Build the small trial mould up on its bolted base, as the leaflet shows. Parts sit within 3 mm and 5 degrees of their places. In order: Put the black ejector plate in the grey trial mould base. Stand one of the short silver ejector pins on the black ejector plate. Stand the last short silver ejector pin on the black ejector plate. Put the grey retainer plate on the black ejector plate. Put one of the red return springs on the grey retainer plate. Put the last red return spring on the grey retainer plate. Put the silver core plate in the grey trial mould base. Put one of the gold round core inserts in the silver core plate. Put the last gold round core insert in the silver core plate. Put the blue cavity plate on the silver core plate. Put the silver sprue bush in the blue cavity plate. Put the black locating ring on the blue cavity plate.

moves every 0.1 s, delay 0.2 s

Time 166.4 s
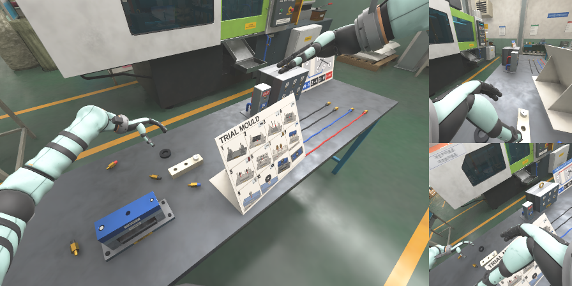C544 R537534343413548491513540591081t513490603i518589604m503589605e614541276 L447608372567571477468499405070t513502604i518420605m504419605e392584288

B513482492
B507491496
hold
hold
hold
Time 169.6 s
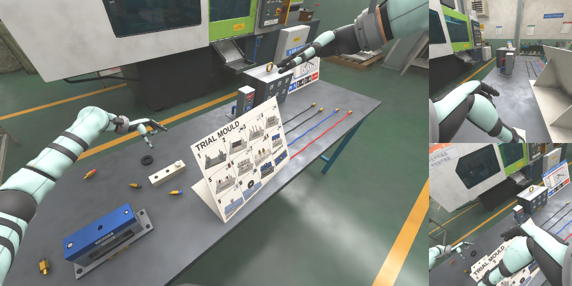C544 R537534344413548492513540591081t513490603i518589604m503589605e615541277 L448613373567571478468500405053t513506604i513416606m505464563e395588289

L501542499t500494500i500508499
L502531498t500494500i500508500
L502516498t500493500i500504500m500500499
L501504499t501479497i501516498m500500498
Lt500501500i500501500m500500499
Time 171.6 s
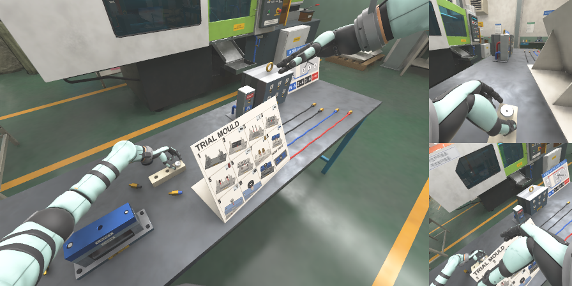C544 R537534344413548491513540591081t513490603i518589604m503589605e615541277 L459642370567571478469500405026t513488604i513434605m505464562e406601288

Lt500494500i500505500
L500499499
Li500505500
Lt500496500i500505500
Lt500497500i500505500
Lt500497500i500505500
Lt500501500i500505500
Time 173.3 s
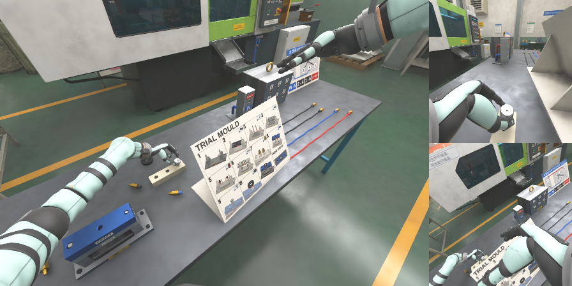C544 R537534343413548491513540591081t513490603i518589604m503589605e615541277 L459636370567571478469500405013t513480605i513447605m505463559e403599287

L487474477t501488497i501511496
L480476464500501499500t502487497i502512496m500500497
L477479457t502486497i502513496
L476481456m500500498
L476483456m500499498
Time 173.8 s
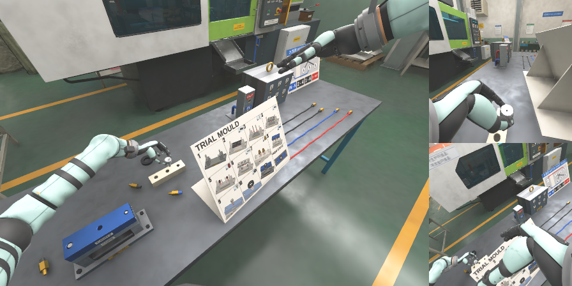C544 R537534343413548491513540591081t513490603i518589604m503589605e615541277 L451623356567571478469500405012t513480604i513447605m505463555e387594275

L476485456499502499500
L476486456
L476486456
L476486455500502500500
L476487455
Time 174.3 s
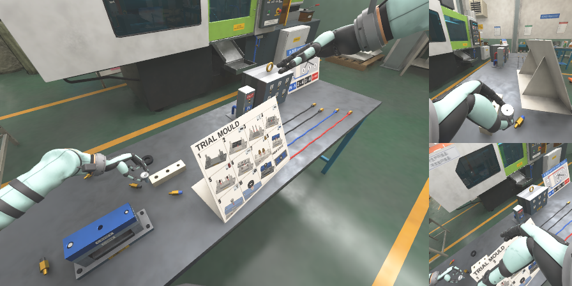C544 R537534344413548491513540591081t513490603i518589604m503589605e615541277 L438615332567571477468500405012t513480604i514447605m505462553e372584253

L476488455499502499500
L475490455
L475492455
L477495457
L482503466
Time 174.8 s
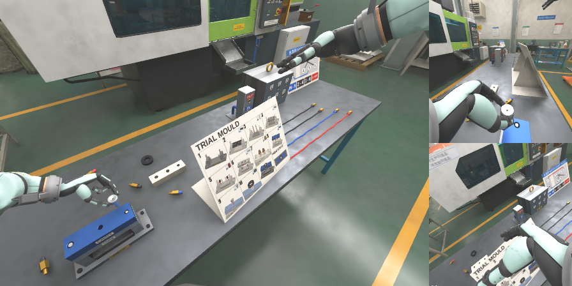C544 R537534344413548491513540591081t513490603i518589604m503589605e615541278 L424610308566571476466500406012t513480604i514447605m505462553e368575227

L488510478
L494508490
L498502497500501500500
L500499499
hold
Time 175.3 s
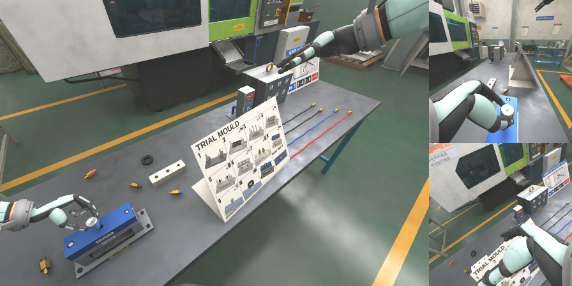C544 R537534344413548491513540591081t513490603i518589604m503589605e615542278 L418613299566571476465500406012t513480604i514447605m505462553e370576216

hold
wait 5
L501499499
L501499500
hold
hold
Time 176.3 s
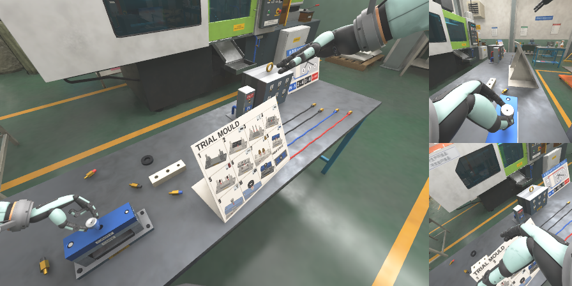C544 R537534344413548491513540591081t513490603i518589604m503589605e615541278 L418613299566571476465500406012t513480604i514447605m505462553e370576216

hold
L500498501499500500500
L500499503
L500502502499500500500
L500505500
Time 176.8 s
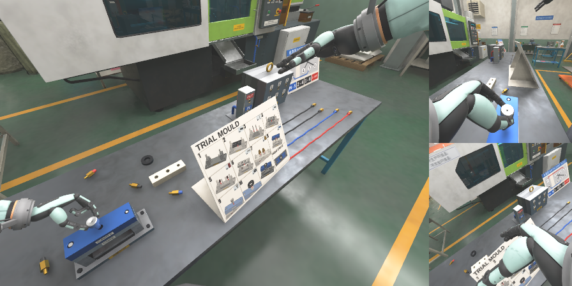C544 R537534344413548491513540591081t513490603i518589604m503589605e615541278 L418613300566570475465499406012t513480604i514447605m505462553e369576218

L501506499
L501507499
L500510499
L500513499
L501511499
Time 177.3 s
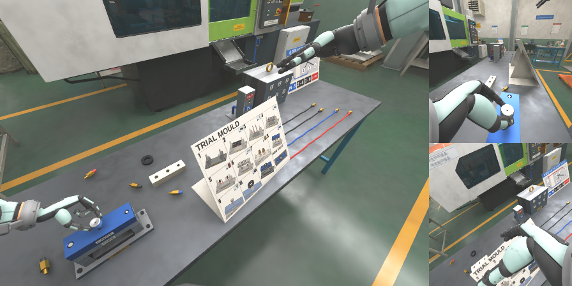C544 R537534344413548491513540591081t513490603i518589604m503589605e615541278 L418618300567570474465499406012t513480604i514447605m505462553e370579218

L501506499
L500502499
hold
L501499499
hold
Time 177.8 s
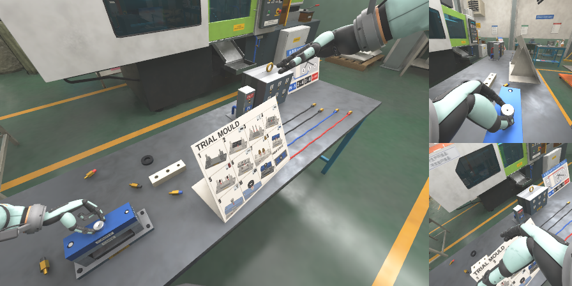C544 R537534344413548492513540591081t513490603i518589604m503589605e615541278 L418622300566570474465499406012t513480604i514447605m505462553e371581218

hold
Lt501493498i500506498
Lt499500500i500501500
L501498499t500501500i500499500
Lt500501500i500498500
Lt500502500i500498500
Lt500502500i500497500
Lt500508500i500490500m500501504
Lt500507500i500490500m500500505
Lt500504500m500500505
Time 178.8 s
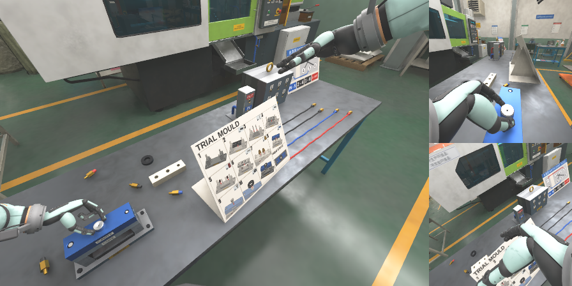C544 R537534344413548491513540591081t513490603i518589604m503589605e615541278 L418622300566570474465499406018t513483605i513444605m505462553e371581218

Lm500500505
L500497499i500498500m500500504
L500489499t500505500i500493500m500501504
L501482502t500511500i500488500
L500483517500497500500t500512500i500487500
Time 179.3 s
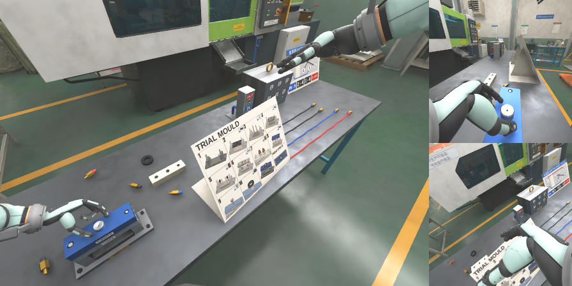C544 R537534344413548491513540591081t513490603i518589604m503589605e615541278 L418621300566570474465499406027t513488605i513434605m505463561e371580218

L499489533501493501500t500509500
L498498544501490501500
L497505548501487501500
L498509549501485501500
L498511548501484501500
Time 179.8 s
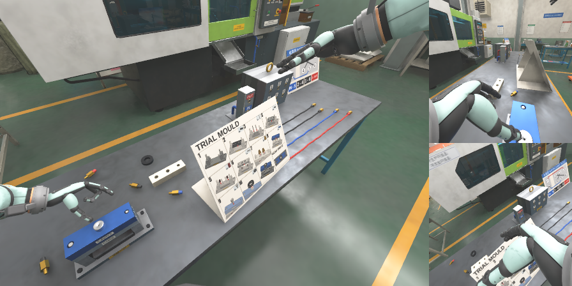C544 R537534344413548492513540591081t513490603i518589604m503589605e615541278 L418617316568571482476499403047t513501605i513420606m505464562e368579232

L498512547501483502500
L498513547502482502500
L498514548502482502500
L499515548501483502500e512514534
L499515547501484502500e516517534
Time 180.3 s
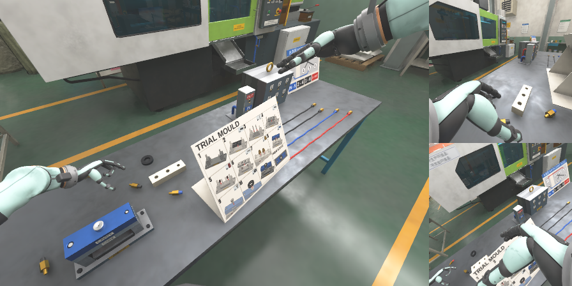C544 R537534344413548492513540591081t513490603i518589604m503589605e615541278 L417624344569572503505499400047t513502605i513420606m505464562e372584250

L498516547501484502500
L499518546501485502500
L499520543501487502500
L499520533501490502500
L500518522500493502500
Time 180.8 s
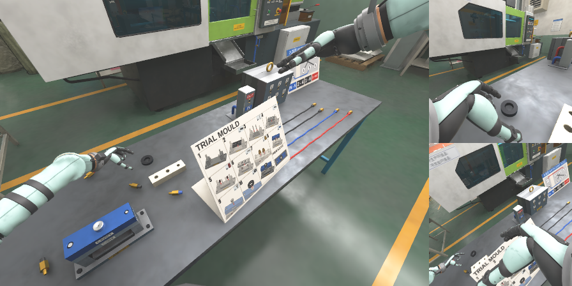C544 R537534344413548492513540591081t513490603i518589604m503589605e615541277 L416634370564573522532500405047t513502605i513420606m505464562e383593268

L501512510
hold
hold
L500499499
hold
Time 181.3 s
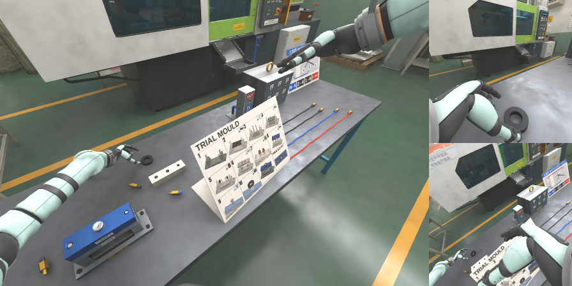C544 R537534343413548491513540591081t513490603i518589604m503589605e615541277 L415641379561574527540500408047t513502605i513420606m505464562e388597273

hold
hold
L505505501
L509513502
L510516503
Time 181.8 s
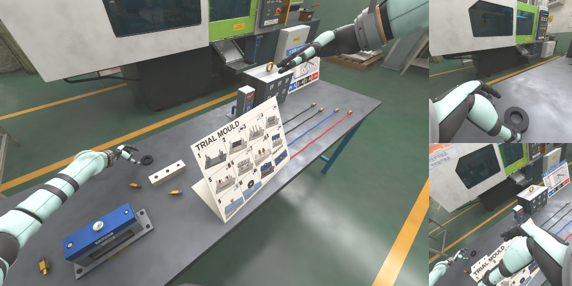C544 R537534344413548491513540591081t513490603i518589604m503589605e615541277 L416642379561574527540500408047t513502605i513420606m505464562e389597273

L510515504
L508512503
L506508501
L504503500
hold
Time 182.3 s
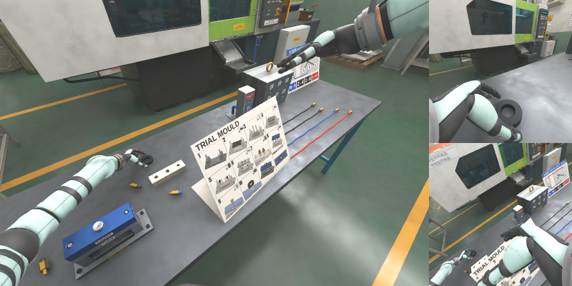C544 R537534344413548491513540591081t513490603i518589604m503589605e615541277 L420650381561574527540501408047t513502605i513420606m505464562e394601276

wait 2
L500499499t499496500i499504500
hold
L500499499t499496500i500504500
Lt499496500i500504500
Lt499496500i500504500
Lt499496500i500504500
Lt499496500i500504500
Lt499496500i500504500
Li500504500
Lt499496500i500504500
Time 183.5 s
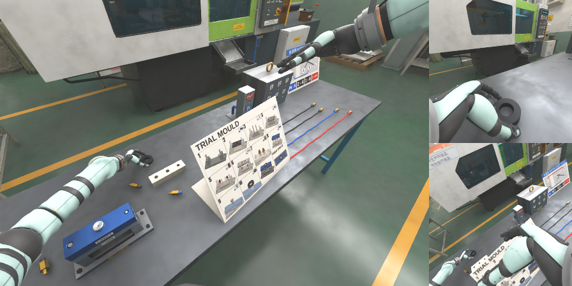C544 R537534344413548491513540591081t513490603i518589604m503589605e615541277 L421650381561574527540501408036t514495605i513428605m505464562e395601277

Li500504500
Lt499496500i499500500
Lt499496500
Lt500485499i501515498m500500499
Lt501470494i503531492m500500497
Lt502458487i505542484
Li505540485m500500497
Lt502456484i505542483m500500497
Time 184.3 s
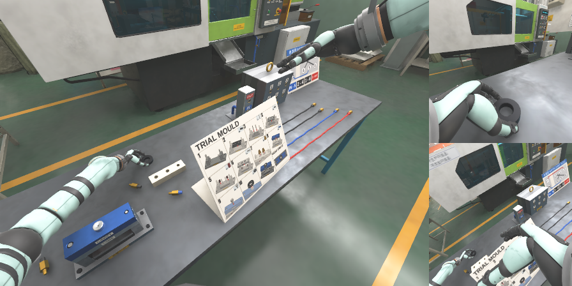C544 R537534344413548491513540591081t513490603i518589604m503589605e615541277 L421650381561574527540501408031t514491605i513432605m505464561e395601277

hold
Lm500500497
hold
L500498499
L500490498m500500498
L500480494501502500500
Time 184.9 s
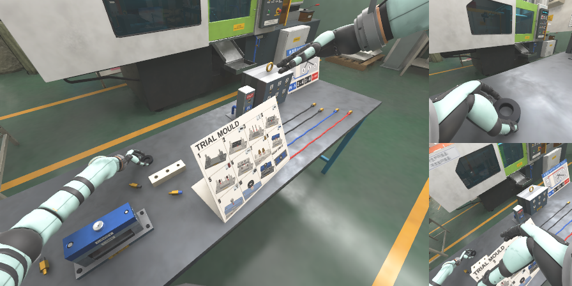C544 R537534344413548491513540591081t513490603i518589604m503589605e615541277 L421650381561574527540500408030t514490605i513432605m505464556e395601277

L500472481501505500500t503464489i504537488m500500498
L500468465500508500500t504465490i504536489m500499498
L499469455500511499500t505461487i505539486
L499472451500514499500t505457484i508542483m500499499
L500474450500516499500t503457484
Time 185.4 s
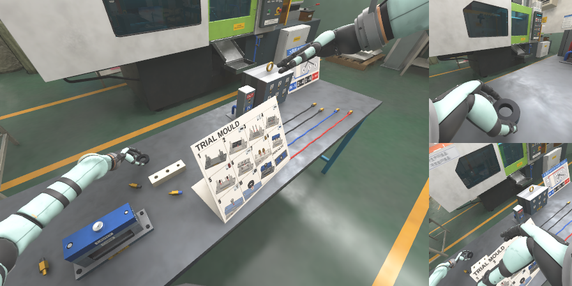C544 R537534343413548491513540591081t513490603i518589604m503589605e615541277 L420639370563575522532501405030t513490605i511432605m506463553e382595265

L500476450500517499500
L500477450499517499500e483480469
L500477450499518499500e488485469
L500478449500519499500
L500479449500518499500
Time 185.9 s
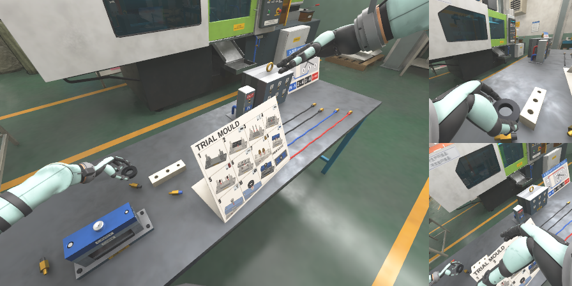C544 R537534344413548491513540591081t513490603i518589604m503589605e615541277 L420627343566575503504501400030t515490605i511432605m505462552e370582247

L500479449500517499500
L500480448500516499500
L500483448499515499500t501458485
L500487449499513500500
L500496460500509500500
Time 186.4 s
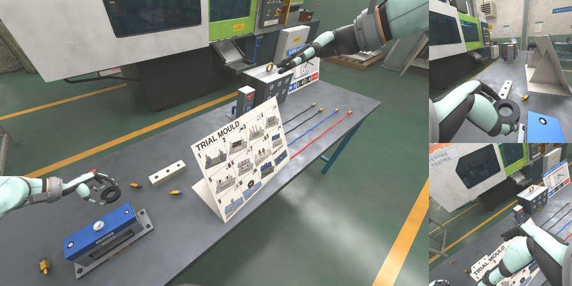C544 R537534344413548491513540591081t513490603i518589604m503589605e615542278 L419616315564575483474502404030t514490605i511432605m505462552e367575228

L501505473500506499500
L500505486
L500501496
hold
L500498499499501500500
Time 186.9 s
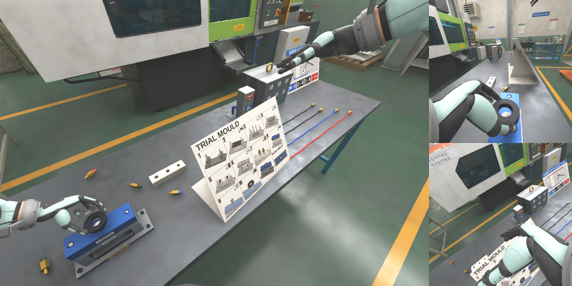C544 R537534344413548491513540591081t513490603i518589604m503589605e615542278 L419617300562575476462502407030t512490605i511432605m505462552e369575218

hold
L501498499500500500500
hold
hold
L502499498500500499500
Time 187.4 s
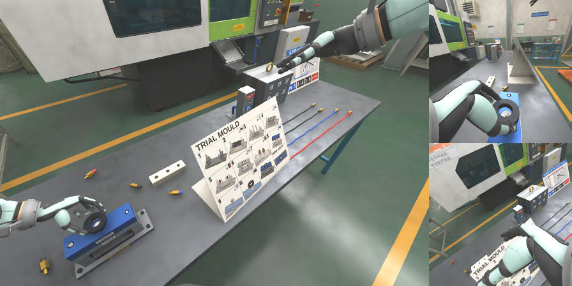C544 R537534344413548491513540591081t513490603i518589604m503589605e615541278 L419617300562574475462501408030t512490605i511432605m505462552e369574219

L503500498500500497500
L502503498
L501506499
L500507499
L500507499
L501507499
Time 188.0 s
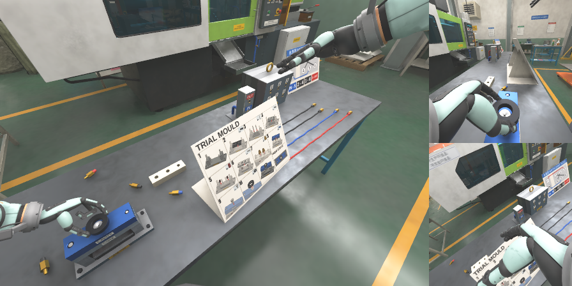C544 R537534344413548491513540591081t513490603i518589604m503589605e615541278 L419619299564572475462502408030t513490605i512432605m505462552e370577219

L501505500
hold
L502501499
hold
hold
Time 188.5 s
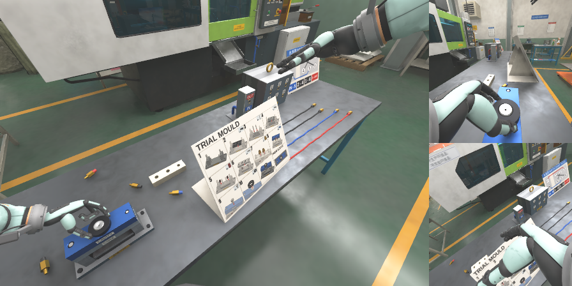C544 R537534344413548492513540591081t513490603i518589604m503589605e615542278 L419622300564572475462502408030t513490605i512432605m505462552e370579219

hold
Lt500477496i503523496
L502500498t499500500i499500500
Lt500501500i500499500
Lt500501500i500498500
Lt500501500i500498500
L501498498t500501500i500497500
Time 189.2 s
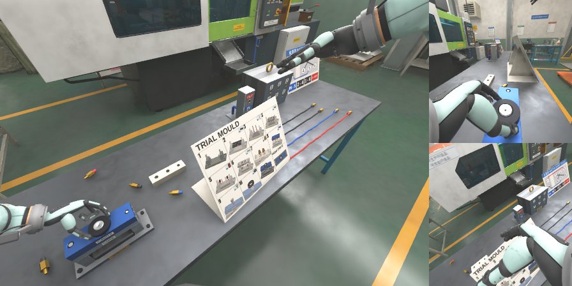C544 R537534344413548491513540591081t513490603i518589604m503589605e615542278 L419622299564572475462502408034t514494604i512431605m505462552e370579219

L502490499t499508499i500491500m500501504
L504480501t499511499i501486500m500500505
L513472509500502501500t499508500i501490500m500500506
L524468518500505501500t500503500i501497500m500500505
R501499499 L532468524500507501500t500499500i500502500m500500504
L535470527500507501500t500498500i500502500m500500503
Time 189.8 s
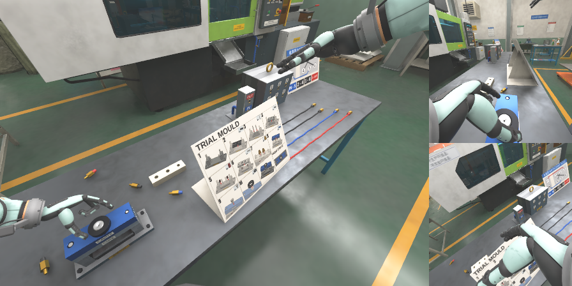C544 R537534344413548492513540591081t513490603i518589604m503589605e615541278 L423613303563573473459501409051t513504604i512417605m505463558e367572226

L537472528500508501500m500500502
L538472529501508501500
L537473529501507500500
L536475527501506500500
L530479522501505501500
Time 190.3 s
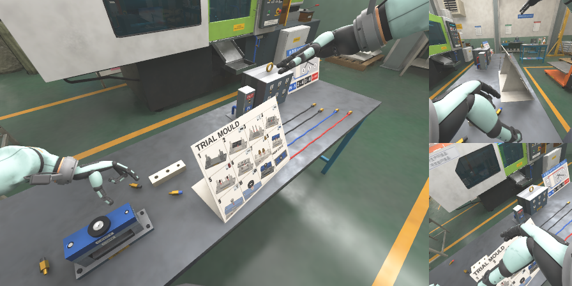C544 R537534344413548492513540591081t513490603i518589604m503589605e615541277 L443598317556574464446500416048t513502604i513420605m505463562e367565255

L522484516
L513491508501501500500
L504496502
hold
hold
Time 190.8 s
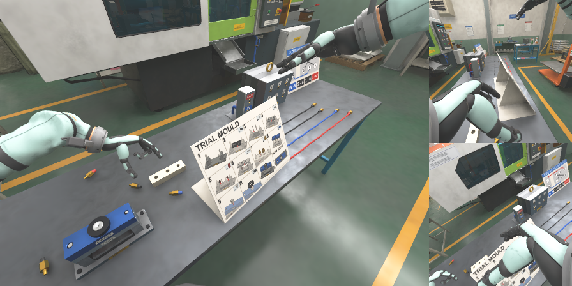C544 R537534344413548491513540591081t513490603i518589604m503589605e615541277 L454591326553575460440499420048t513502604i513420605m505463562e371566268

hold
hold
hold
hold
hold
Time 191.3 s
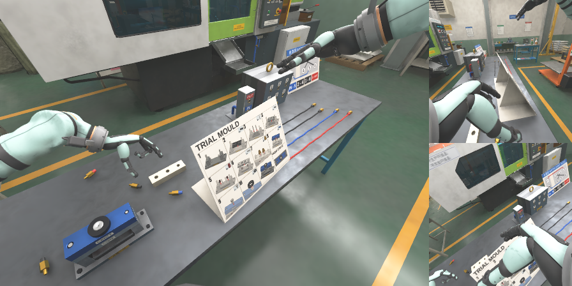C544 R537534344413548491513540591081t513490603i518589604m503589605e615541277 L454591327553575461441500420048t513502604i513420605m505463562e372566268

hold
hold
hold
hold
hold
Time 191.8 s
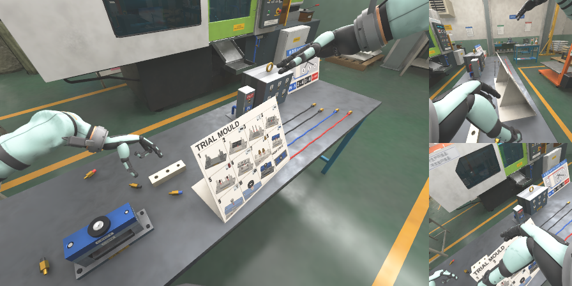C544 R537534344413548491513540591081t513490603i518589604m503589605e615541277 L454591326553575461441500420048t513502604i513420605m505463562e372566268

hold
hold
hold
hold
hold
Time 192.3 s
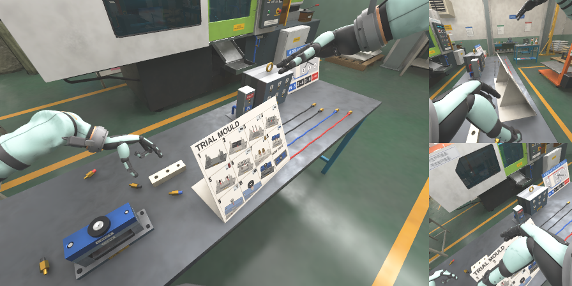C544 R537534344413548491513540591081t513490603i518589604m503589605e615541277 L454591326553575461441500420048t513502604i513420605m505463562e372566268

done
